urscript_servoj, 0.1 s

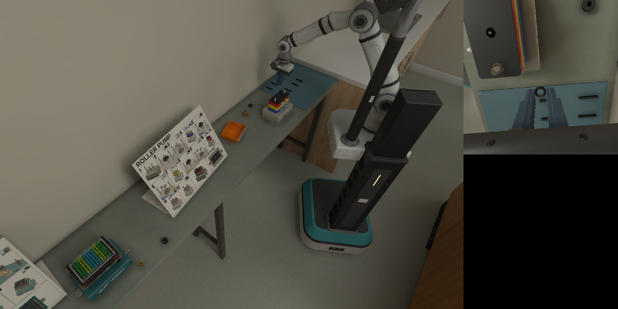R joints -67 30 98 -1 52 99, 280 503 1032, 1 0 -100, 53 85 1, 15. Torso joints 556. Base. Camera -1085 603 1947, 65 8 -75, 13 -99 0
servoj([-1.1623, 0.5256, 1.7091, -0.0096, 0.9021, 1.7244])
rq_move(221)
set_torso([0.556])
set_base([0.000, 0.000, 0.0000])

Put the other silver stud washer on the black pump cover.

servoj([-1.2578, 0.4802, 1.7369, -0.0071, 0.9219, 1.8224])
rq_move(228)
set_base([0.000, 0.000, -0.0003])
